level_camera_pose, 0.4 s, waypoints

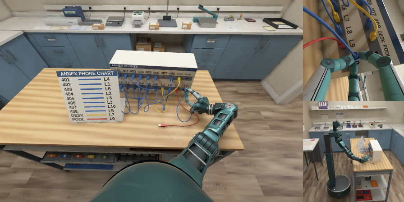R 218 519 509, -56 -7 83, 59 -74 33, 11, tips 0 -6 151, 18 10 155, -14 8 153. Base. Head 0 50. Camera 609, 0 77 64, 100 0 0
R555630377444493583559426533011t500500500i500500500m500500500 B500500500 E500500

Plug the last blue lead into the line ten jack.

R555637377444493583559426533000t500509495i484492493
